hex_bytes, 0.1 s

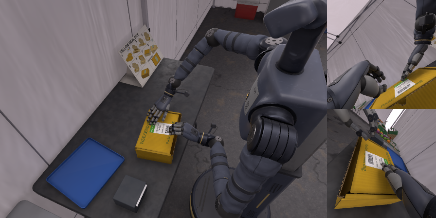R -29 943 803, -9 99 -11, -62 -15 -77, 30, tips 56 104 74, 26 143 97, 9 153 102, -18 145 97, -40 123 85. L 26 858 645, -82 49 29, 46 87 -16, 11, tips 14 -33 124, 21 -60 125, 4 -59 126, -12 -60 121, -27 -62 109. Base. Camera 1759, -2 73 68, 100 3 0

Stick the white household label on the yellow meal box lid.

800800800800800800D9D800800800800800800800800800800800800800800800800800800800800800E6080D7E980480180C7FF800819800800814800800813800800800800
